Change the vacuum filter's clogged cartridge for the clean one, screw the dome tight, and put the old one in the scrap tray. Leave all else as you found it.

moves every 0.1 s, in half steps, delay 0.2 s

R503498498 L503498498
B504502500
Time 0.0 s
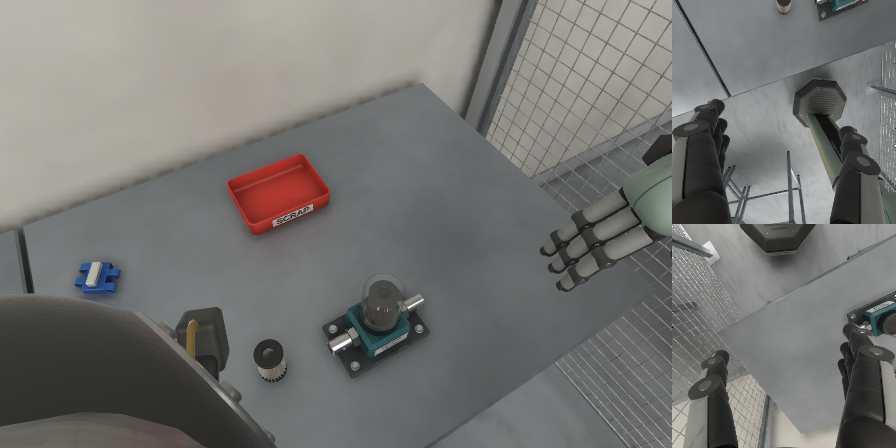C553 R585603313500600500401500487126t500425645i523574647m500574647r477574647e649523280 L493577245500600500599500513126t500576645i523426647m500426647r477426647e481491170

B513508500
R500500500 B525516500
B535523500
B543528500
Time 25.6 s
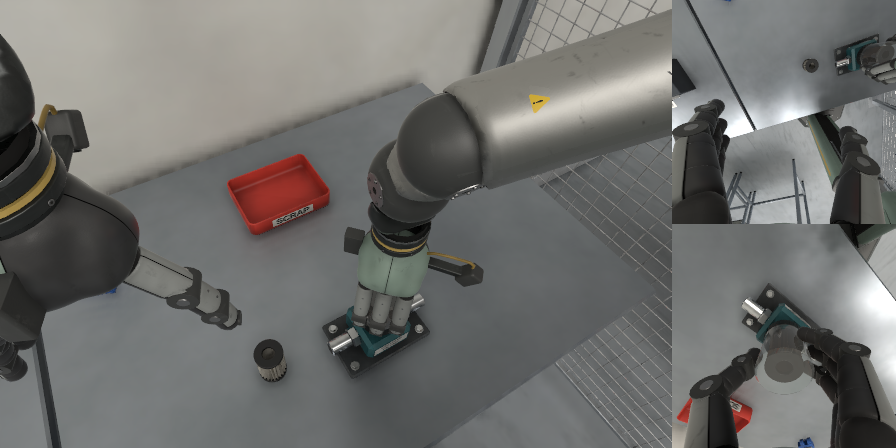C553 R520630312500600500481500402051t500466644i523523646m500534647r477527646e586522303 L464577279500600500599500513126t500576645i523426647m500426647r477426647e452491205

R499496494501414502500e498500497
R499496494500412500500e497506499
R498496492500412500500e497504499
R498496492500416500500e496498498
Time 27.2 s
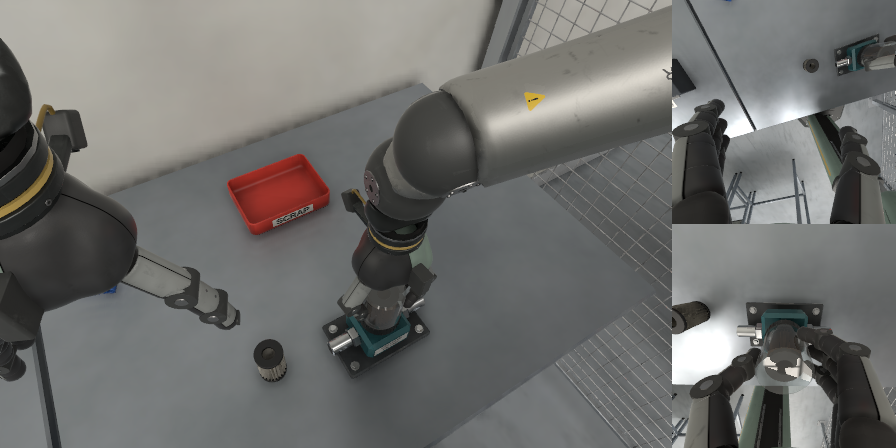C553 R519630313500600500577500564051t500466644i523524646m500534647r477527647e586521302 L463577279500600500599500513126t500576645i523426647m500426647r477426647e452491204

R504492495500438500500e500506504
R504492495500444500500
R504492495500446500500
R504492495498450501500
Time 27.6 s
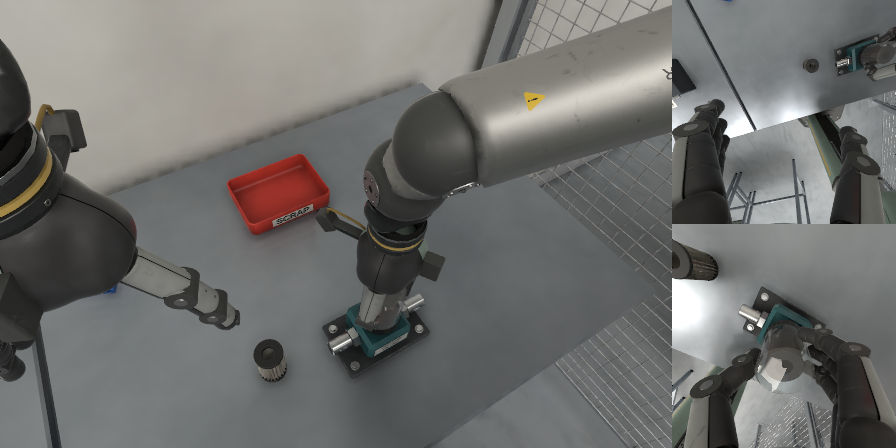C553 R519630313500600500538500592051t500466644i523524646m500534647r477527647e586521302 L463577279500600500599500513126t500576645i523426647m500426647r477426647e452491204

R505492497498454501500
R505492497500458500500t500532488m500481495
R503492498500470500500
R503492498500486500500
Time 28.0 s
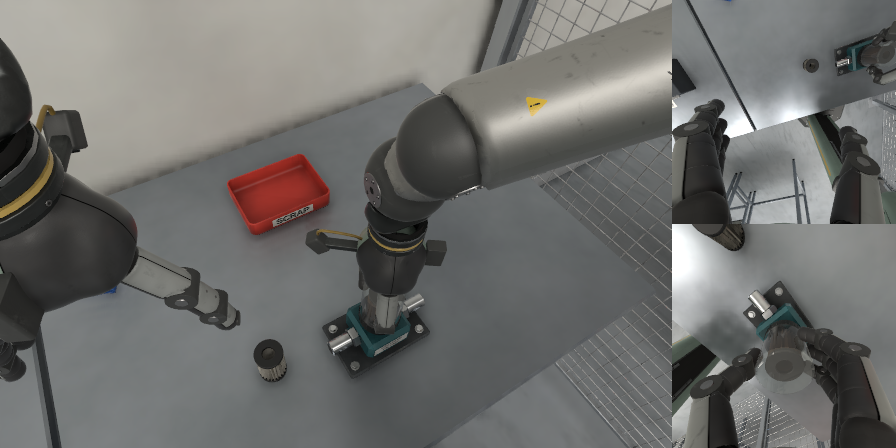C553 R519630312500600500501500600051t500466644i523524646m500534647r477527647e585519300 L463577279500600500599500513126t500576645i523426647m500426647r477426647e452491205

hold
hold
R503492498500494500500
R503490498500488500500
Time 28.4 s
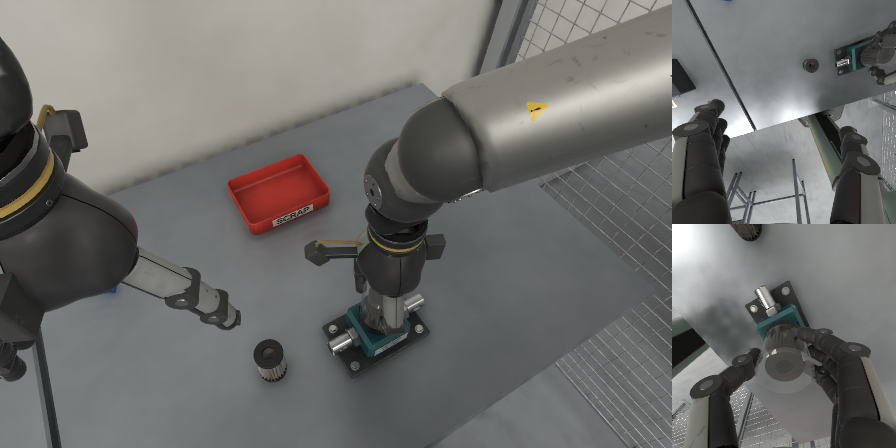C553 R519630312500600500487500599051t500466644i523524646m500534647r477527647e584517299 L464577279500600500599500513126t500576645i523426647m500426647r477426647e452491205

R505490497500484500500
R505490497500484500500
hold
hold
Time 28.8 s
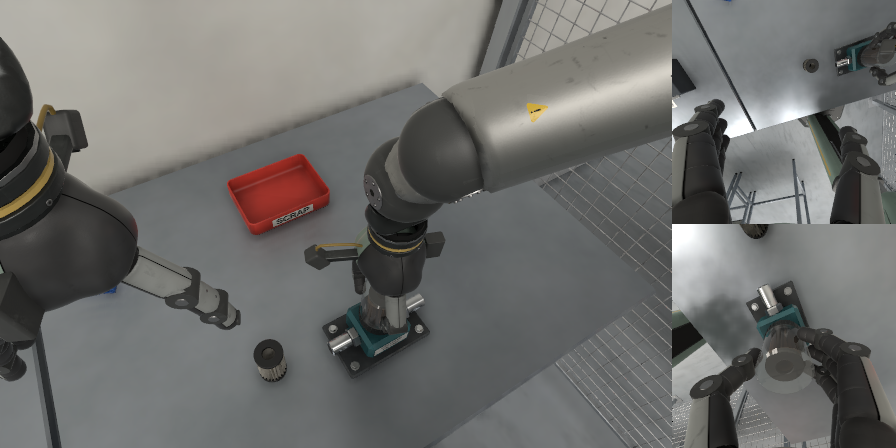C553 R519630312500600500479500598051t500466644i523524646m500534647r477527647e584517299 L463577279500600500599500513126t500576645i523426647m500426647r477426647e452491205

Rt500525493i500488497m500486497r500485496
Rt500509498i500496499m500495499r500495499
Rt500499500i500501500m500501500r500501500
R504490500
Rt500499500
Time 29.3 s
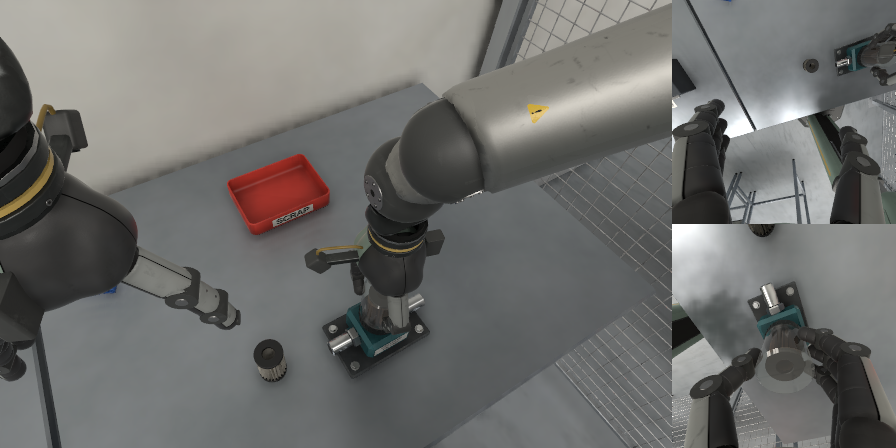C553 R519630312500600500475500597052t500465645i523525647m500535647r477528647e584516298 L463577279500600500599500513126t500576645i523426647m500426647r477426647e452491205

Ri500500499m500501500r500500499
Rt500498500i500502500m500503500r500503500
Rt500494500i500508500m500506500r500509500
Rt500489500i500516499m500509500r500513500
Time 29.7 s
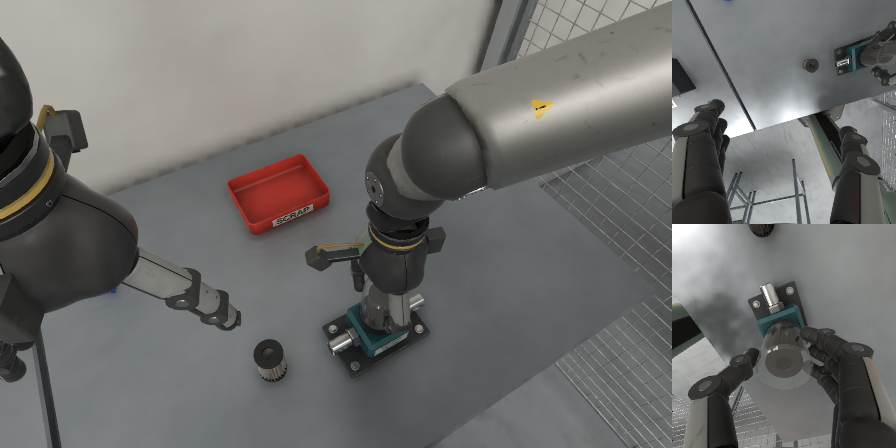C553 R519629312500600500475500597056t500463645i523527647m500537647r477529647e584516298 L464577279500600500599500513126t500576645i523426647m500426647r477426647e452491205

R502498496t500488500i500519499m500510500r500513500
Rt500493500i500512500m500506500
Rt500498500i500505500
Rm500499500
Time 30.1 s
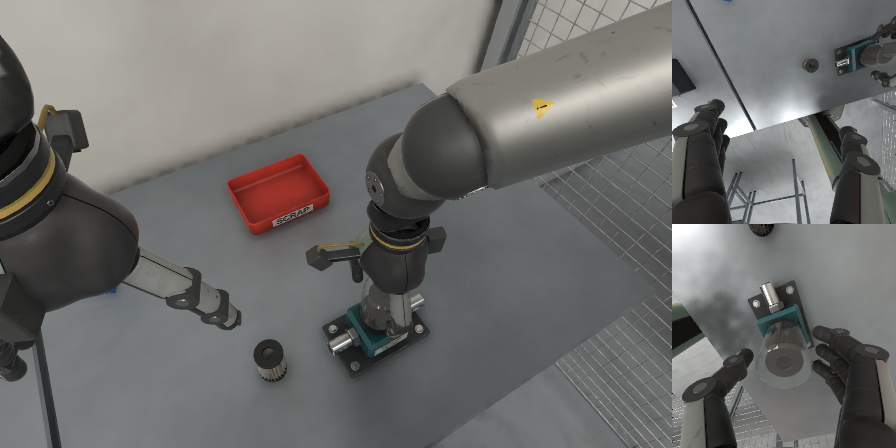C553 R519629312500600500476500597075t500453645i523543646m500546647r477542647e584516298 L464577279500600500599500513126t500576645i523426647m500426647r477426647e452491205

Rm500498500
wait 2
R503498498500520500500
R503498498500540500500
R502498499500552500500
R502498499500558500500
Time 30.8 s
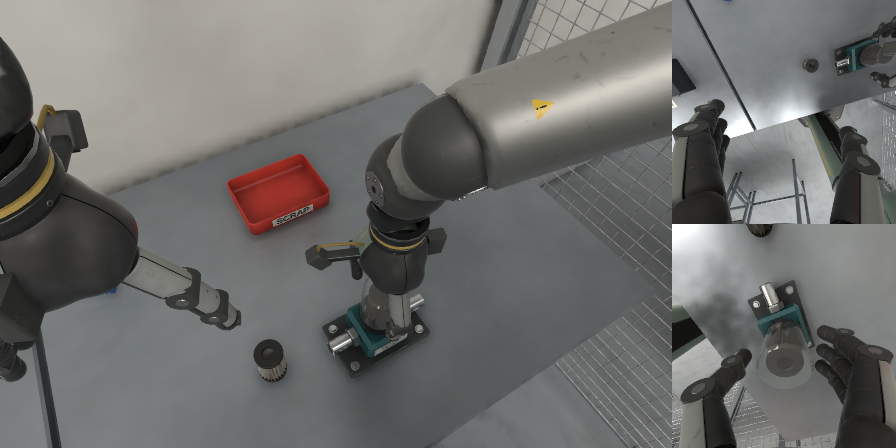C553 R519629312500600500481500598076t500452645i523545647m500546647r477545647e584516299 L464577279500600500599500513126t500576645i523426647m500426647r477426647e452491205

R502500499500566500500
R503500501500570500500
R502498499500572500500
R502498499501576502500
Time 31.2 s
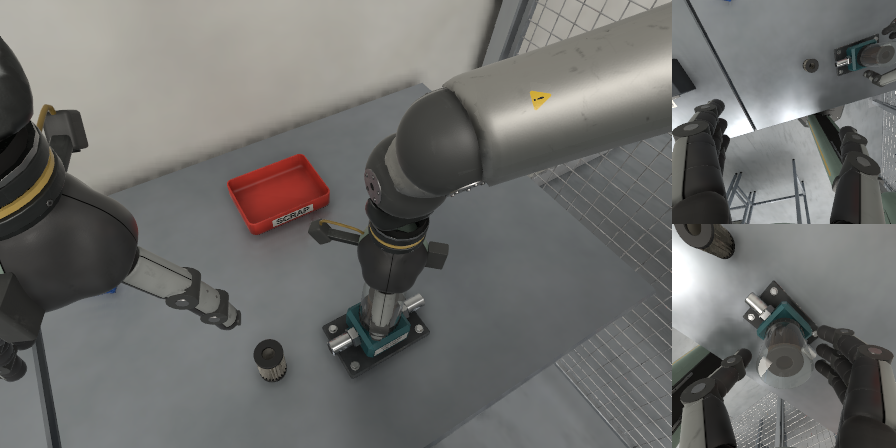C553 R519629312500600500525500597076t500452645i523545647m500546647r477545647e586520302 L464577279500600500599500513126t500576645i523426647m500426647r477426647e452491205

R503498498500584500500
R503498498500586500500
R501498497502588499500
R502500496500590500500
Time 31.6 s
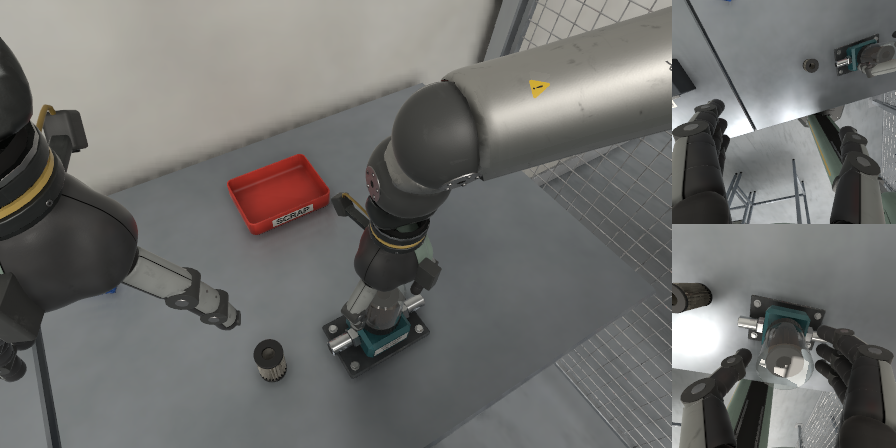C553 R519629313500600499575501567076t500452645i523545647m500546647r477545647e588525305 L464577279500600500599500513126t500576645i523426647m500426647r477426647e452491205

R502500496500594500500
R504498500500596500500
R504498500500598500500e499512503
R503498498500602500500e496504498
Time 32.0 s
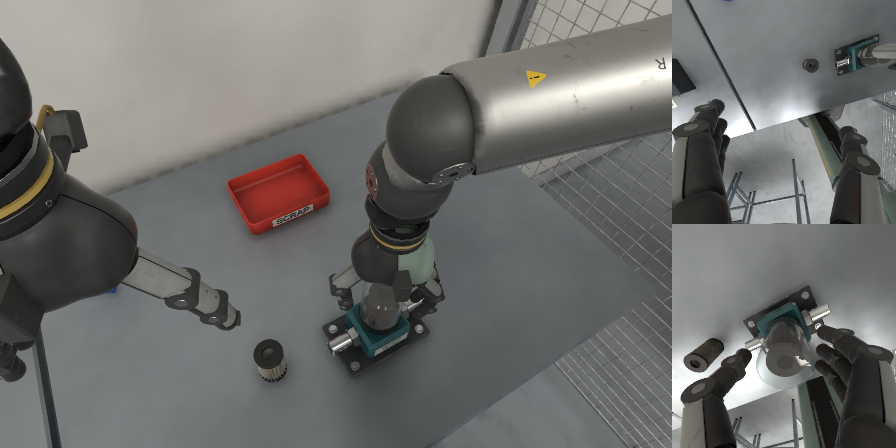C553 R519629312500600500600500503076t500452645i523545647m500546647r477545647e589531308 L464577279500600500599500513126t500576645i523426647m500426647r477426647e452491205

R502500496502604499500e493500497
R501498495500604500500e493498497
R501498497500604500500e495502499
R503500498500604500500e495506499
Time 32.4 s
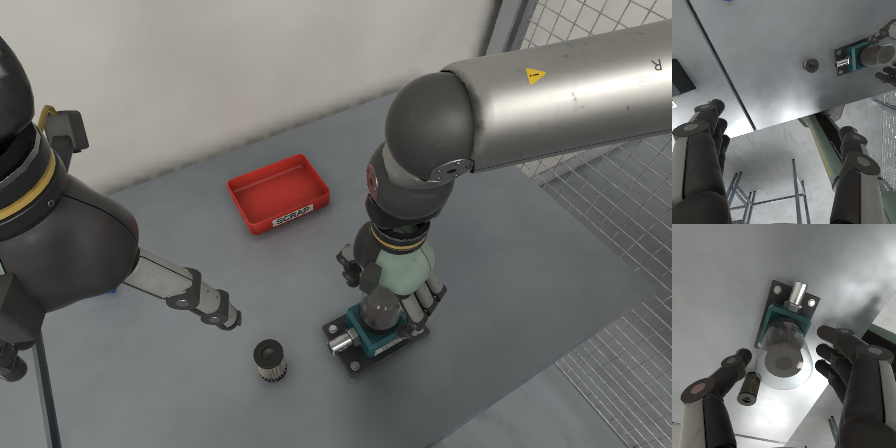C553 R519629312500600500575500434076t500452645i523545647m500546647r477545647e589533308 L464577279500600500599500513126t500576645i523426647m500426647r477426647e452491205

R503500498500604500500e497506499
R503500498500602500500e496500498
R501498497500604500500e495500499
R501498497500602500500e495500499
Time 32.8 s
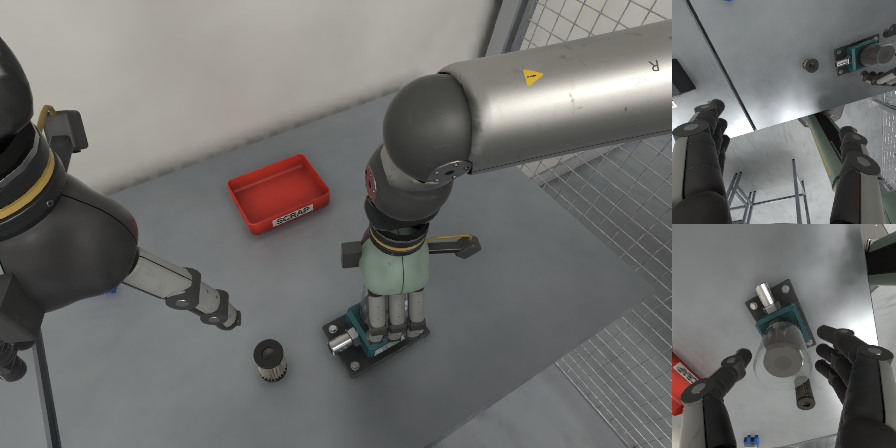C553 R519629312500600500506500400076t500452645i523545647m500546647r477545647e589533308 L464577279500600500599500513126t500576645i523426647m500426647r477426647e452491205

R502500499500602500500e497506499
R503500501500600500500e499504498
R503498498500596500500e498498497
R503498498500594500500e497500499
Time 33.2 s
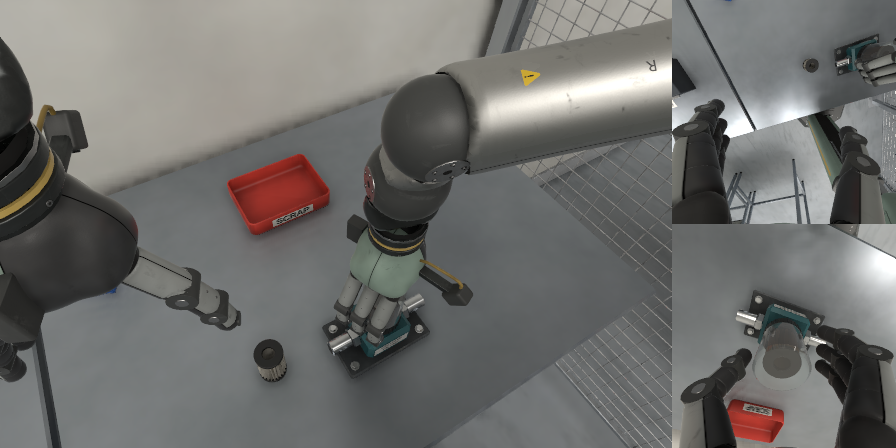C553 R519630312501600500435500424076t500452645i523545647m500546647r477545647e589533308 L464577279500600500599500513126t500576645i523426647m500426647r477426647e451491205

R503498498500590500500e498504501
R503498498500588500500e498502501
R503500498500586500500e497502499
R502500499500582500500e496500498
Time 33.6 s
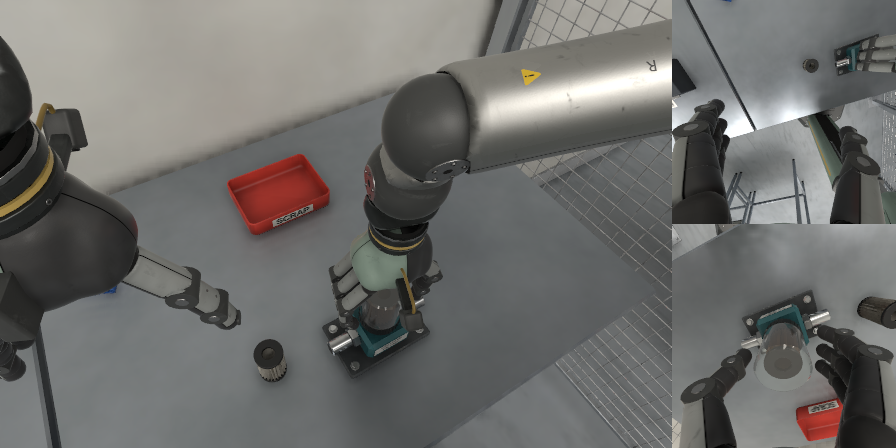C553 R519629312500600500401500485076t500452645i523545647m500546647r477545647e589533308 L464577279500600500599500513126t500576645i523426647m500426647r477426647e452491205

R501500497500574500500
R501498497501570502500
R503500498501566502500e498506501
R503500498500562500500e494494494
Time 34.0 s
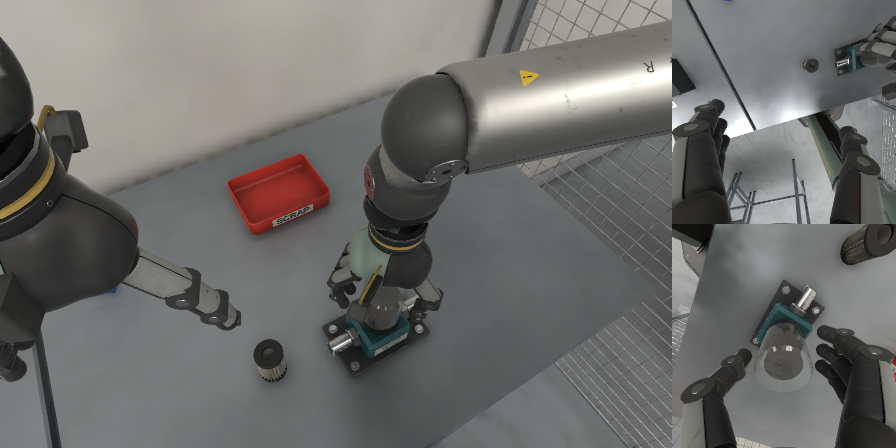C553 R519630312500600499411501545076t500452645i523545647m500546647r477545647e589534308 L464577279500600500599500513126t500576645i523426647m500426647r477426647e452491205

R501498497500554500500
R502498499500548500500
R502498499500528500500
hold
